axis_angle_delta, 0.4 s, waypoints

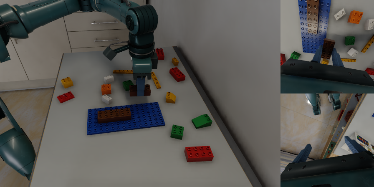R 351 -34 285, 0 0 -100, 0 100 0, 110. L 352 505 76, -1 0 -100, -79 62 1, 30. Base. Camera 691 183 463, -54 52 -66, 68 73 2

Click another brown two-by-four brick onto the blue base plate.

right position: 0.0 0.0 0.0
left position: 3.7 -2.5 -0.6; rotation: 0.02 -0.14 0.99 4.9; gripper: 2.1
base: 0.0 0.0 0.0
